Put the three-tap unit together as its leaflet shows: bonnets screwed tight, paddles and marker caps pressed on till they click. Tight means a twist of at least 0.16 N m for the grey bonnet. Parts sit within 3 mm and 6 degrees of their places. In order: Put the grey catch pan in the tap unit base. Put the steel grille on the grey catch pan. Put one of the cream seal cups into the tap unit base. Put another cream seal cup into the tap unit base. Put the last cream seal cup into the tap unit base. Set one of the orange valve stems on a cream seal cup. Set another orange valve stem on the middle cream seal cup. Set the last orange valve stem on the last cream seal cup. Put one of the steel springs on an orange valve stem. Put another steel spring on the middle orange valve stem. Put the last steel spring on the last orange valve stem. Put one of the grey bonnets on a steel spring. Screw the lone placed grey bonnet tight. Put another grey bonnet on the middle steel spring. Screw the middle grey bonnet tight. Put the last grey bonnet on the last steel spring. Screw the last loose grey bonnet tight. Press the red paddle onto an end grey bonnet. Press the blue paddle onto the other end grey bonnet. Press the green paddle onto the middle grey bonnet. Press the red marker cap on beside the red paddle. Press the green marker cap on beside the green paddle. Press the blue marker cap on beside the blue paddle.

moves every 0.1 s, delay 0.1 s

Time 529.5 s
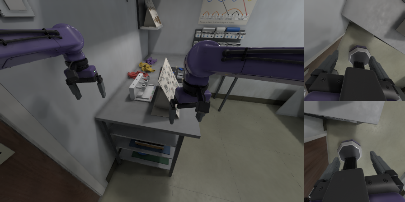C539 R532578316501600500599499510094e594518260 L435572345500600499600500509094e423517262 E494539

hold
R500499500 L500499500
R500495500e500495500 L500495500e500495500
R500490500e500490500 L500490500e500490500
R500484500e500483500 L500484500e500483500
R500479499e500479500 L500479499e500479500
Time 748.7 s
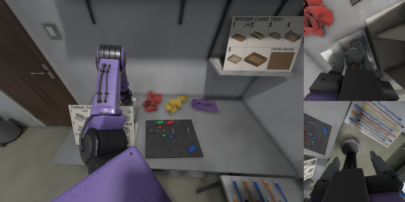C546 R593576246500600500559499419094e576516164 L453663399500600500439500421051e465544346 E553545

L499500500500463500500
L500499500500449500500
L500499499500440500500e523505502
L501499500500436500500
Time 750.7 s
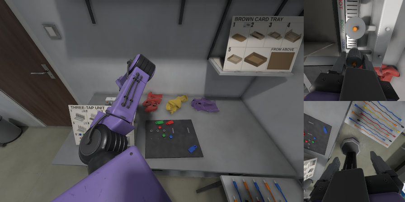C546 R593576246500600499559499419094e576516163 L453663398500600500511500599051e491555346 E553545

L500500499501434500500e507505499
L500500500500435500500
L500500500500447500500
L500500500500469500500
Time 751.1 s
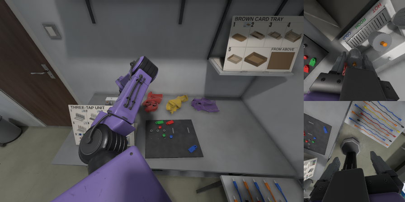C546 R593576246500600500559499419094e576515163 L453663398500600500434500576051e494557346 E553545

L500500500500488500481
hold
hold
hold
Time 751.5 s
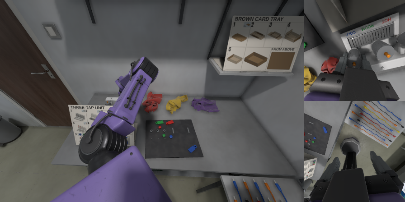C546 R593576246500600499559499419094e576515163 L453663398500600500416500555040e494557346 E553545

L500500500500508500500
L501500499500521500500e501500500
L501500499500537500500
L501500499500551500500e499498500
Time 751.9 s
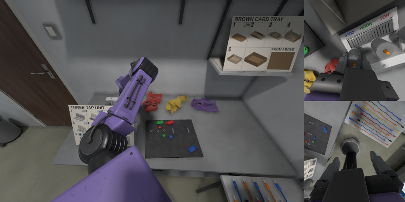C546 R593576246500600499559499419094e576516163 L453663398500600500426500567040e494557346 E553545

L501500499500560500500
L501500499500565500500
L501500499500566500500e494494500
L501500499500566500500
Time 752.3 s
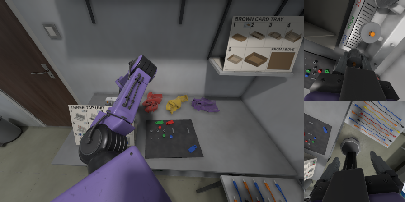C546 R593576246500600499559499419094e577516163 L453663398500600500491500600040e492556346 E553545

L501500499500566500500e495495500
L501500499500566500500
L501500498500566500500
L501500498500566500500e489492501
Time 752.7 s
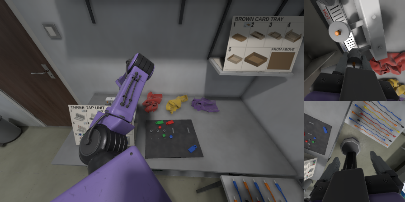C546 R593576246500600499559499419094e576516163 L452663398500600500567500575040e490554346 E553545

L501500498500566500500
L500500498500566500500e488493501
L500500498500566500500
L500500498499566500500
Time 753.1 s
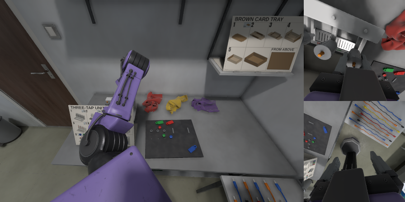C546 R593576246500600499559499419094e576516163 L452663398500600500600500502040e486551346 E553545

L500501498499566500500e485493500
L500501498500566500500
L500500498500567500500
L499500498499567500500e482494500
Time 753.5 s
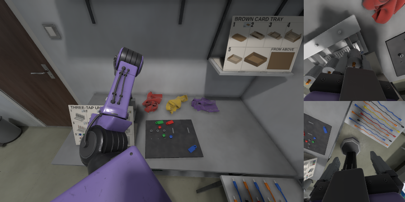C546 R593576246500600499559499419094e576516163 L452663399500600500561500421040e478548346 E553545

L499500498500566500500
L499500498500566500500
L500500499500566500500
L500500499500566500500e480496499
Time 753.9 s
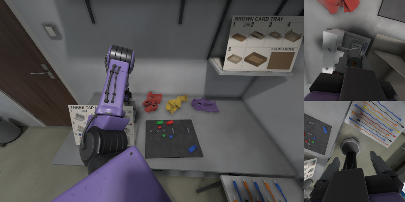C546 R593576246500600499559499419094e576516163 L452663399500600500493500400040e473546346 E553545

L500500499500553500500
L500500500500531500500
hold
hold
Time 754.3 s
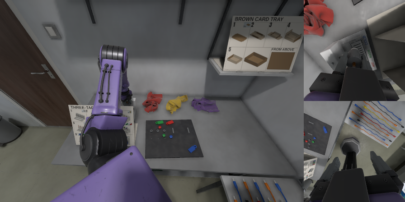C546 R593576246500600499559499419094e576516163 L453664399500600500439500421040e467545346 E553545

hold
L500500500500500500514
L500500500500500500511
hold
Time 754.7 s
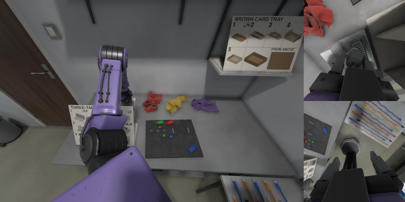C546 R593576246500600499559499419094e576516163 L453664399500600500439500421053e467545346 E553545

L500499500
L500499500500498500500
L500499499500486500500
L500500500500472500500
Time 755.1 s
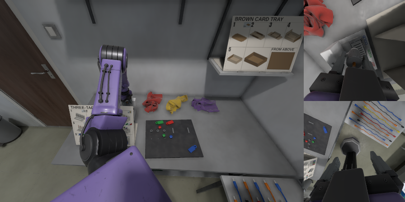C546 R593576246500600499559499419094e576516163 L453663399500600500441500420051e467545346 E553545

L500500500500455500500
L500500500500444500500
L500500500500437500500e523506501
L500500500500435500500
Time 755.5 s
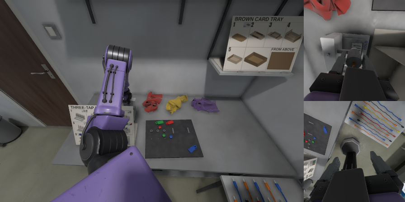C546 R593576246500600499559499419094e576516163 L452663399500600500504500400051e473546346 E553545

L500500500500434500500
L500500500500435500500
L500500499500435500500
L499499500500435500500e519508500
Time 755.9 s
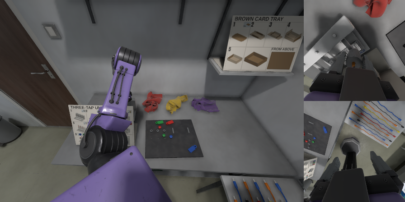C546 R593576246500600499559499419094e576515163 L452663398500600500576500435051e480548346 E553545

L499499499499435500500
L500500500500435500500
L501500500500434500500
L500500500500434500500e513508499
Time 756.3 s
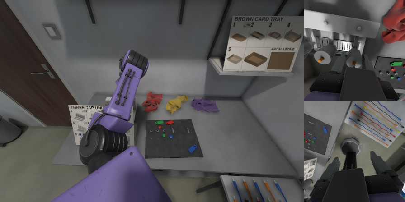C546 R593576246500600499559499419094e576516163 L452663398500600500600500501051e485551346 E553545

L500500500500434500500
L500500500500435500500
L500500500500435500500e509508500
L500500500501435500500
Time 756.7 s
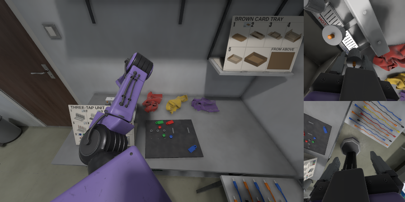C546 R593576246500600499559499419094e576516163 L452663398500600499567500575051e489553346 E553545

L500501500501435500500e509508500
L500501500500434500500
L500500500500434500500
L500499500500434500500e506505499
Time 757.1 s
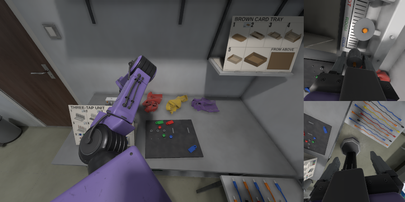C546 R593576246500600499559499419094e576516163 L453664398500600500490500600051e492556346 E553545

L500500500500435500500
L500500500500439500500e506506499
L500500500501458500500
L500500499500479500481
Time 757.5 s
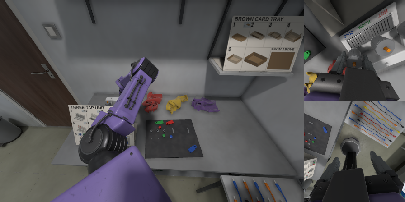C546 R593576246500600499559499419094e576516163 L453664398500600500420500559051e494558346 E553545

hold
L500500500500499500500
hold
L500500500500503500500
L500500500500514500500
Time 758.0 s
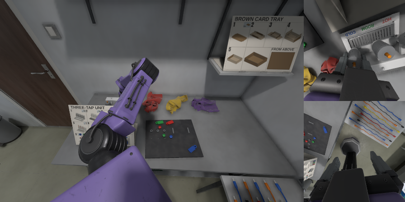C546 R593576246500600500559499419094e576516163 L453664398500600500416500555040e494558346 E553545

L500500500500528500500
L500500500500545500500e498497500
L500500500500557500500
L500500500500563500500e496495500
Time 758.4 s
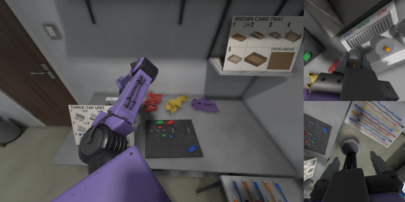C546 R593576246500600499559499419094e576516163 L453664398500600500437500577040e493558346 E553545

L500500500500565500500
L500500500500565500500e495495500
L500500500500566500504
L500500500500566500500
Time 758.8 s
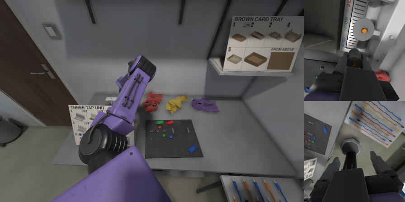C546 R593576246500600499559499419094e576516163 L453664398500600500512500599040e491556346 E553545

L500500500500566500500e492494501
L500500500500565500500
L500500500500565500500
L499499500500566500500e490493500
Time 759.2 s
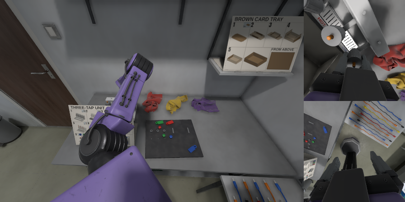C546 R593576246500600499559499419094e576516163 L452664398500600500581500559040e488554346 E553545

L499500499500566500500
L499500499500566500500
L500500499500565500500
L500500499500565500500e486493500
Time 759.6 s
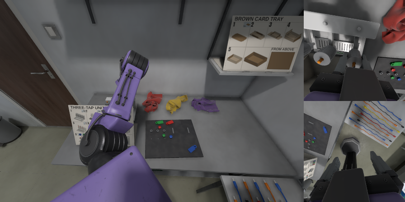C546 R593576246500600499559499419094e576515163 L452664398500600500595500470040e482550347 E553545

L500500499500565500500
L500500499500566500500
L499500499500566500500
L499500500500566500500e482494500
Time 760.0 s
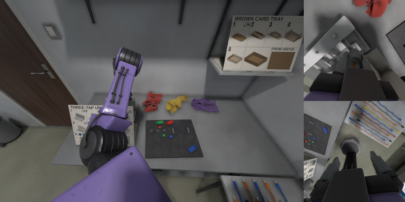C546 R593576246500600499559499419094e576515163 L452664398500600500552500415040e478548347 E553545

L500500500500565500500
L500500500500565500500
L500500500500562500500
L499500500500544500500
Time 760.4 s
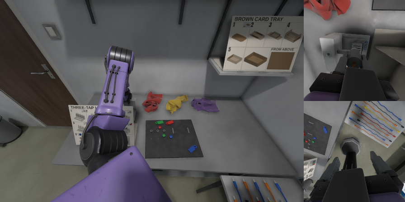C546 R593576246500600500559499419094e576516164 L452664399499600500474500404040e471546347 E553545

hold
hold
hold
L501500500500502500500
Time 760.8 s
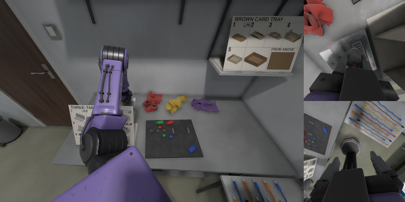C546 R593576246500600499559499419094e576516163 L452664399499600500440500420041e467545346 E553545

L501500500500503500500
L501500500500512500500
L501499500500519500500
L500499500500517500500e497500500
hold
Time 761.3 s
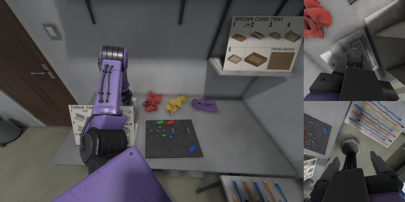C546 R593576246500600499559499419094e576516163 L453664399499600500432500426041e466545346 E553545

L500500501500504500500
hold
hold
L500500501500502500515
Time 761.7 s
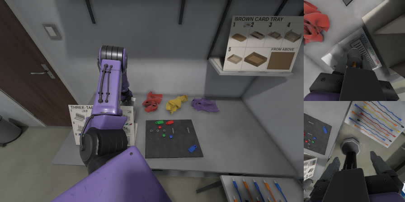C546 R593576246500600500559499419094e576516164 L453664399499600500427500431040e466545346 E553545

hold
hold
hold
L500497499
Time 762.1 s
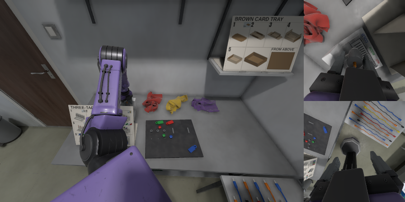C546 R593576246500600499559499419094e576516163 L453664399499600500426500432055e466545346 E553545

L500485499
L501470500
L506453502500498500500
L515444502500495500473
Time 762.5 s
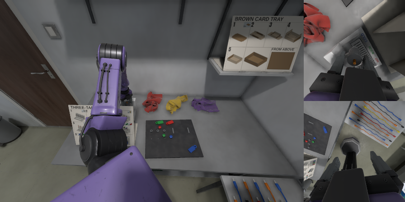C546 R593576246500600499559499419094e576516163 L453659399500600500426500433055e466542344 E553545

L533451507500488500500
L551466510500481500500e539489489
L565487511499476500500e548502495
L572502507499473500500
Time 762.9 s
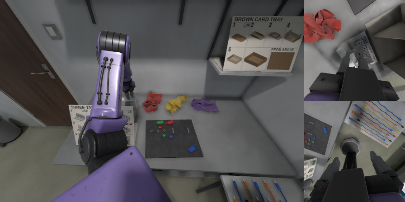C546 R593576246500600500559499419094e577516164 L463642401500600501436501423028e475532339 E553545

L573513500499472500500
L571519493500471500500
L567524485500471499500
L565528479500472499500
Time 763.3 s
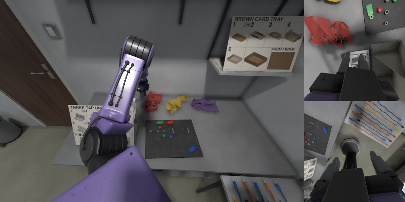C546 R593576245500600499559499419094e576516163 L488645401499600500466499406028e492537336 E553545

L561532473500473499500e542519486
L557535468500473500500e542520483
L551537464500474500500e539519481
L547538460500476500500e534518481
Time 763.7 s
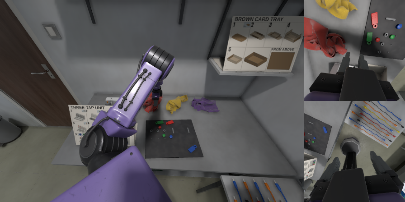C546 R593576246500600499559499419094e576516163 L511656392499600500500500400028e508544332 E553545

L541542457500478499500e531521482
L536545458500480499500
L526544467500485499500
L518538478500491500500
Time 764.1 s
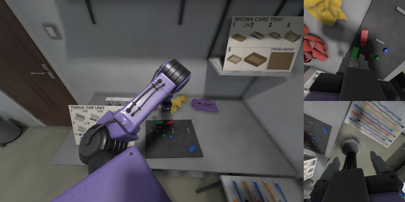C546 R593576246500600499559499419094e576516164 L526672377499600499529500404028e520552325 E553545

L509524489500496500500
L504511495
hold
hold
